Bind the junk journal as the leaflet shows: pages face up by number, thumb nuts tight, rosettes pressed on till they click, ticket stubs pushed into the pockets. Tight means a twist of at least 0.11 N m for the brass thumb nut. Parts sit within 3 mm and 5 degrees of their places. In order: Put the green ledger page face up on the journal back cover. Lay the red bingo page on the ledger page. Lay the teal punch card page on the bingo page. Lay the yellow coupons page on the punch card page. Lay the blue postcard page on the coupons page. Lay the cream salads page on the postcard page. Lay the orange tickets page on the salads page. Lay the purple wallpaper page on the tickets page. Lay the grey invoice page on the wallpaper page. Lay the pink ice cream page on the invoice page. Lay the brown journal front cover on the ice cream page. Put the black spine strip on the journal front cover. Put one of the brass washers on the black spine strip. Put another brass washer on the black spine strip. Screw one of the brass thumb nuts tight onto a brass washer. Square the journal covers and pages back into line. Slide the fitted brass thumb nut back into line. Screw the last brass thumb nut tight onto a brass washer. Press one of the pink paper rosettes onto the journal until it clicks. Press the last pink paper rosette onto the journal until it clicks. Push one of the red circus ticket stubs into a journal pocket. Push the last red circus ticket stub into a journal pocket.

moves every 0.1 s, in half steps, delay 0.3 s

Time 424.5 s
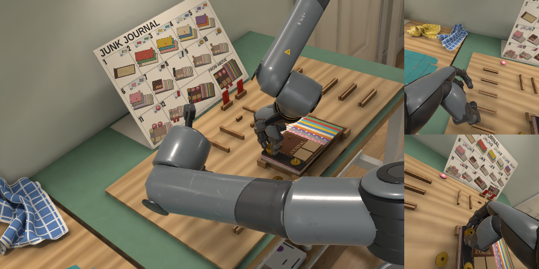C537 R517677463498600500471500596016t517529623i525560625m506562624r486543557e573582494 L474660418545577546589460480018t517478607i526430609m506456575r487460567e542597334

R504502502500554500500
R504500502500556500500
R503500501499556498500
R503502501499554498500
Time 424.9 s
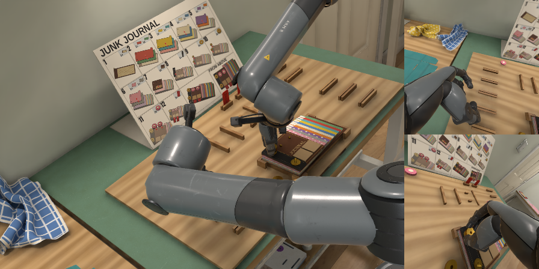C537 R517677464498600500512500599016t518529623i525560625m506562624r486543556e570588491 L474660418545577546589460480018t517478607i526430609m506456575r487460567e541597334

R504502499500554500500
R504500499500556500500e492526496
R504500499500556500500
R504502499498554501500
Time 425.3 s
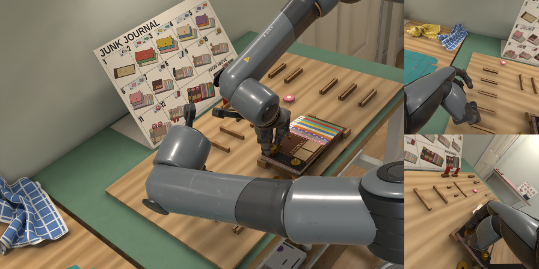C537 R518677464499600502556499583016t518529623i525560625m506562624r486543556e567595489 L474660418545577546589460480018t517478607i526430609m506456575r487460567e541597334

R503502501497554499500
R504500499497556499500
R503502498500556500500
R502502499500556500500
